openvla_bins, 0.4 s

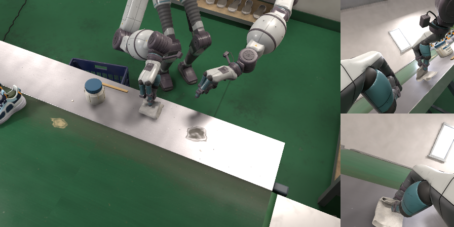R -85 -52 1459, -1 91 41, -49 35 -80, 0, tips 21 46 154, 26 64 155, 9 56 79. L 122 -77 1454, -56 75 34, 57 5 82, 0, tips 30 -55 100, 26 -60 154, 8 -54 93. Camera 1997, 4 -60 -80

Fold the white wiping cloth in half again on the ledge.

129 128 131 120 125 130 0 128 128 128 128 128 128 128 128 128 128 128 128 128 128 128 0 128 128 128 129 129 128 128 128 128
